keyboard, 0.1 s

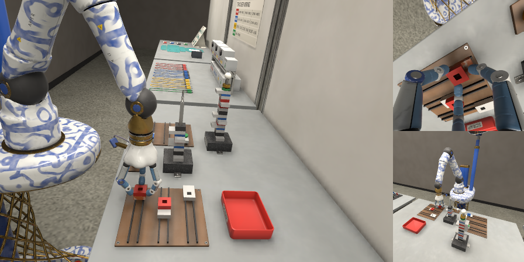R -111 471 586, 0 100 0, 83 0 56, 41, tips 0 -28 147, 25 15 147, -25 14 147. Base. Camera 513, 4 43 90, 99 -10 0

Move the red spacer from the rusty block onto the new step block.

> x22 thumb 0 4 0 index -5 -2 0 middle 3 -2 0
